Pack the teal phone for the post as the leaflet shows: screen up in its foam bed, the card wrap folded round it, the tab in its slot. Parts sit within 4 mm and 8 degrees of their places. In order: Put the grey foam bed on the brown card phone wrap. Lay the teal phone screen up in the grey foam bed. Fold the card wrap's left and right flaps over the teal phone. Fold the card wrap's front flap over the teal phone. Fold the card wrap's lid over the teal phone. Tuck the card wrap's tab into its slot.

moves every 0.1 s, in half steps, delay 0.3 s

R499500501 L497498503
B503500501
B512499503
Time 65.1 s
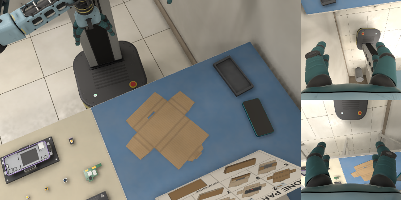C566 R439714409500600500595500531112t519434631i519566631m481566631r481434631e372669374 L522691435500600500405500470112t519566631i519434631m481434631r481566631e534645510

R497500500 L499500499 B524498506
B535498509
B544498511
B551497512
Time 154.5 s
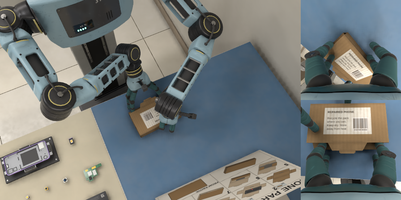C566 R485758361524586456412500453112t518436631i519564632m481566631r481434631e425687330 L509756345506597522476523406087t519553631i519449632m481448631r481552631e537700402

R483506531547500526500t501499500i500502499 Lm500497500
R487514521554500529500i500503499 L499502503499500498500
R493516508550500527500
R502512496539500519500
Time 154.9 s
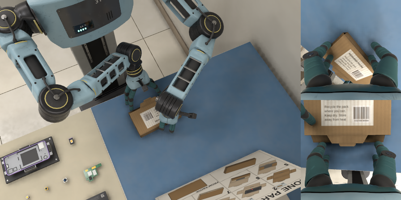C566 R483758366517594470412500453112t518434631i519563632m481566631r481434631e423688329 L509756345505597522476522405092t519554631i519446631m481445630r481555631e538700402

R508506486522500510500 L499502503500500500500
R511502482 Lm500500501
R510496481502500499500 L499502503498500501500
R508494482494500497500 L499502503496500500500t500499500m500502500r500499500
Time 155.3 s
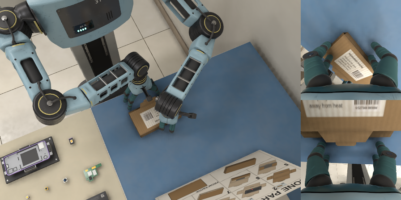C566 R482761367502600496412500453112t519434631i519565631m481566631r481434631e419691327 L509756345506597522477523405092t519554631i519446631m481444631r481554631e538700402

R507492484487500494500 L498504504493500500500m500502500
R508492486483500491500 L499506505489502502500t500497501i500504501m500504501r500496501
R506494487482502489500 L499510505488502503500t500499500i500501500m500502500r500499500
R501494495483502491500 L499510505484500505500t500498500i500504500m500505501r500496500
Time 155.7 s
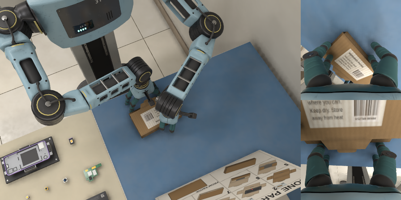C566 R483760364502600497412501452112t518434631i519566631m481566631r481434631e418691327 L509756345505598521477522405092t519554631i519446631m481444631r481554631e538700402

R494492510483500491500t500500499 L498510504484500505500t500495500i500508501m500510501r500491501
R487486517480500489500t500503501i500495502m500495502r500505502 L498508504486500504500t500501500i500499500m500502500r500499500
R482476513475500484500t500514504i500478505m500478505r500522505
R471474494473502485500t500523505i500464505m500464505r500536505 L499510503m500503501
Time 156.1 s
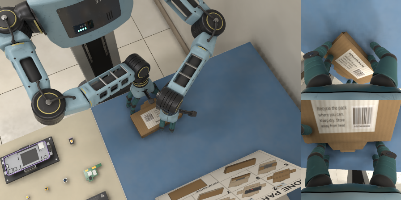C566 R484759362508599486412500453112t518434631i519566631m481566631r481434631e419689327 L509757345503599514476515404087t519551631i519449631m481446631r481553631e540701405

R459480473477500488500t500501498i500501498m500500498r500499498
R454492460483500491500t500499496i500510495m500509495r500490495 Lm500504502
R457502458491500496500t500486496i500514495m500514495r500486495 Lm500505502
R470506469i500504497m500504497r500496497
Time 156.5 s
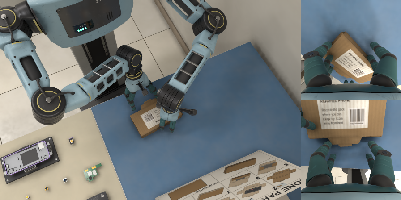C566 R481755362516595473412501453077t518450635i519543636m481543636r481457636e419687326 L509757345502599511476511404089t519553631i519448632m481445630r481553631e542701407

R483506482t500501500i500498500m500497500r500503500 Lm500506503
Rt500518501i500483502m500482502r500517502
Rt500504500i500499500m500499500r500501500 Lm500507503
Rt500500499i500499500m500499500r500501500
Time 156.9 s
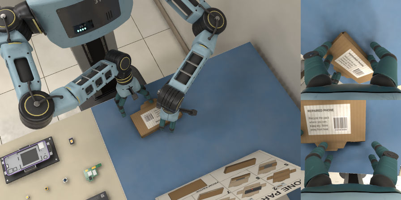C566 R475756356519593468412501453102t518437631i519556631m481555631r481444631e412684322 L509757345502599512476512404089t519553631i519447631m481445630r481553631e541701407

Rt500496499i500507498m500508498r500493498 Lm500508502
R501498502m500505499 L499510503493500500500
R506498494496498498500r500497499 L502510503493496500500r500501500
R511498487494496497500 L506512503493494500500
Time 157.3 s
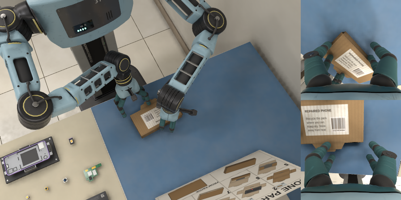C566 R474756355518593467412501453090t518445631i519551632m481550632r481449632e411684322 L509757345502599512476512404089t519553631i519447631m481445631r481553631e541701407

R512500484494496497500 L509512499493494500500m500508502
R510500485 L510512494493496500500m500508502
R510500485 L511512491
R510500485 L510512490m500510502
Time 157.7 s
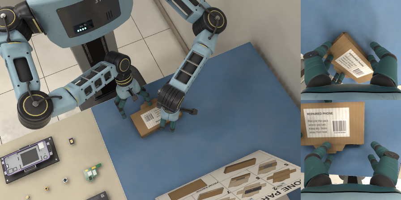C566 R475756354520592466413501451093t518446631i519554631m481554631r481446631e412684322 L509757345502599511478512403089t519553631i519447631m481446631r481553631e542701407

R511502487497500499500 L511514491491502501500
R509502488496502498500 L509514492m500511502
R507502489496502498500 L509514492
R506502490 L509514492m500513503
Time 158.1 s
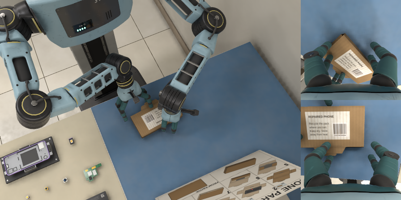C566 R476756352521591465413501450093t518446631i519554631m481554631r481446631e411683322 L510757344502599511479511403089t519553631i519447631m481444631r481554631e541701407

Lm500514503
R504500495 L507512496m500515503
R499500505501502502500 Lm500516503
R493498516504502502500 Lm500517503
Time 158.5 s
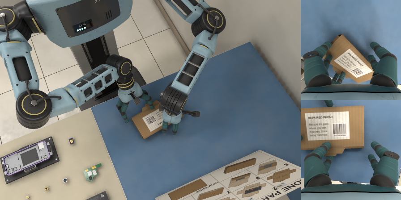C566 R477756350522591464413501450093t518446631i519554631m481554631r481446631e411683322 L511757342501599510479510403090t519553631i519447631m481443630r481554631e541701406

R491492517514502508500 Lm500518503
R494486513525500516500
R500482500534500519500 Lm500519503
R505482493538500522500 Lm500520503
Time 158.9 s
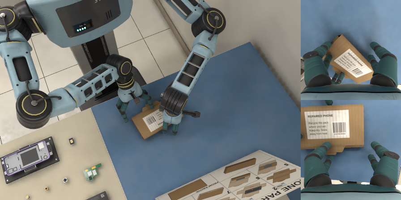C566 R477756351521591465413501451093t518446631i519554631m481554631r481446631e411683322 L511757342501599510479510403090t519553631i519447631m481443630r481554631e541701406

R507488489540500521500 Lm500521503
R508492491537500520500 Lm500522503
R506496494526500513500 Lm500523503
hold
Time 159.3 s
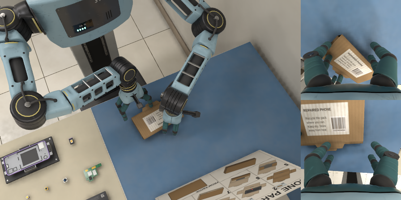C566 R476753352510598483413500451093t518446631i519554631m481554631r481446631e409683321 L511757342501599510479510403090t519553631i519447631m481443630r481554631e541701406

Lm500524503
Lm500525503
Lm500525502
Lm500526502
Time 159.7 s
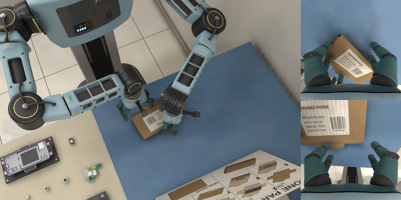C566 R477752351503600497413501451093t518446631i519554631m481554631r481446631e408683321 L511757342501599510479510403090t519553631i519447631m481443630r481554631e541701406

Lm500526502
Lm500527502
R502502499 Lm500527502
Lm500528502
hold
Lm500529502
hold
Lm500530501
hold
R505502493504498502500 Lm500530501
R513504483513494506500 Lm500530501
R516510479517494509500 Lm500530501
R512516484514494508500 Lm500531501
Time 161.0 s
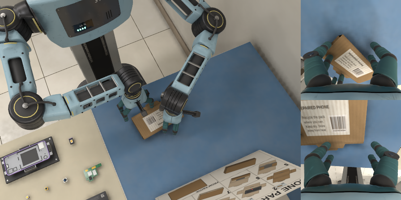C566 R477753351503600497413501451093t518446631i519554631m481554631r481446631e408683321 L511757342501599511479511403090t519553631i519447631m481445631r481554631e541700406

R505518493502498503500
R499516498487500494500e503496501
R497516502477500488500e496492498
R498518504472500484500e499490498 Lm500532501
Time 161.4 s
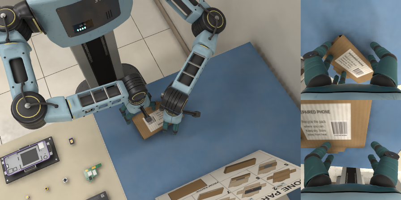C566 R479754349498600505414501448093t518446631i519554631m481554631r481446631e409685321 L511757342501599511479511403090t519553631i519447631m481445631r481554631e541700406

R498520504469500483500
R498520504468500484500
R498522504465500483500
R498522504463502484500r500501501
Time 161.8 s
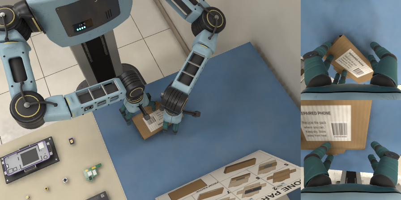C566 R479755349505600495415502448093t518445631i519554631m481554631r481445631e408684321 L511757343501599511478511403090t519553631i519447631m481446631r481554631e541700406

R499520503464502486500
R502516499468502488500t500501501
R504512495474500492500r500502501
R505506493478500494500
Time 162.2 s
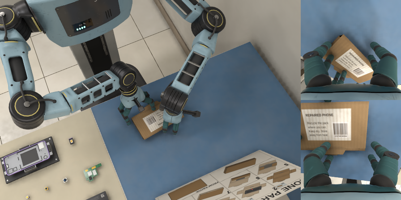C566 R479757349519595476415504448093t519445631i519554631m481554631r481445631e408683321 L511756343502599511478511403090t519553631i519447631m481447631r481554631e541700406

R506502487482502497500
R507500484485502497500
R504498491t499501500 Lm500530501
R495496507r500501500 Lr500499500
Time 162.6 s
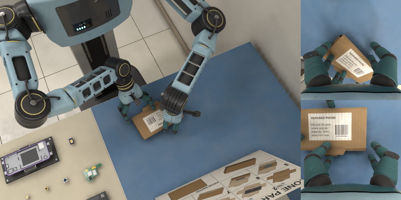C566 R479757349527588462415503447093t519445631i519554631m481554631r481445631e411684322 L511756343501599511478511403090t519553631i519447631m481447631r481554631e541700406

R490492515
R488484519 Lm500528501r500498500
R490478515497502499500
R495474507496502498500r500499500
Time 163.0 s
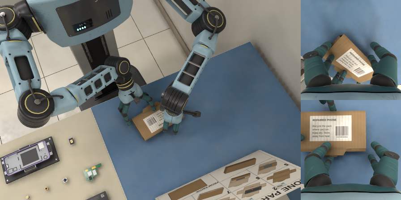C566 R479757349529585456415501447093t518446631i519554631m481554631r481446632e412684322 L511756343501599511478511403090t519553631i519447631m481448631r481554631e541700406

R498478501
R500486500497500499500 Lm500528501
hold
hold
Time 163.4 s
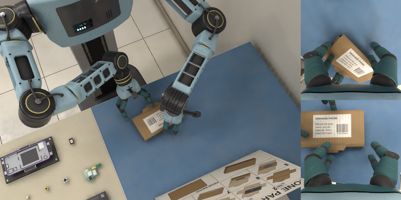C566 R477754351529584455415501448092t518446631i519554631m481554631r481446632e413683322 L511756342501599511478511403090t519553631i519447631m481448631r481553631e541700406

hold
R502500492514500508500
R505500485526498517500
R508500482536498523500 Lm500527502r500498501
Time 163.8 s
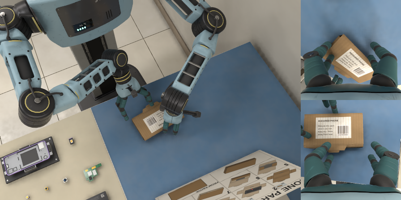C566 R477752351529584454415501448092t518446631i519554631m481554631r481446632e413682322 L511756342501599511478511403090t519553631i519447631m481448631r481553631e541700406

R511500482539496524500 L500516500
R510500485541498523500
R507502489542498524500 Lm500527501
R506504490542500524500 Lm500526501
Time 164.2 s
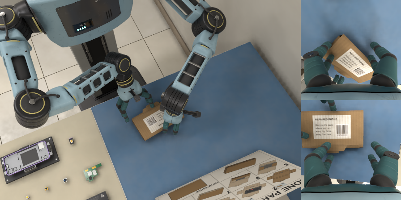C566 R478752350522591464415500447092t518446631i519554631m481554631r481446632e410681321 L511756342501599511478511403090t519553631i519447631m481448631r481553631e541700406

R506506490539500524500
R507510492533500520500
R505512493525500516500 Lm500525501
R502514496511500507500 Lr500497500
